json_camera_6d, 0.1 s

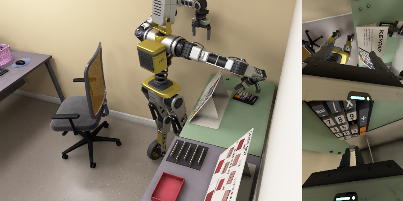R 599 -92 1849, -46 33 82, -63 54 -56, 16. L 330 -426 1750, 12 78 61, 66 39 -64, 110. Base. Camera 1197, -12 -78 -61
{"right": {"position": [0.599, -0.092, 1.849], "rotation": [0.630, 0.776, 0.043, -0.625, 0.539, -0.564], "gripper": 0.016}, "left": {"position": [0.330, -0.426, 1.750], "rotation": [0.739, -0.482, 0.470, 0.662, 0.392, -0.639], "gripper": 0.110}, "base": [0.000, 0.000, 0.000]}

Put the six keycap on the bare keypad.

{"right": {"position": [0.626, -0.065, 1.820], "rotation": [0.604, 0.796, 0.016, -0.670, 0.519, -0.531], "gripper": 0.013}, "left": {"position": [0.330, -0.426, 1.750], "rotation": [0.739, -0.482, 0.470, 0.662, 0.393, -0.638], "gripper": 0.110}, "base": [0.000, 0.000, 0.000]}
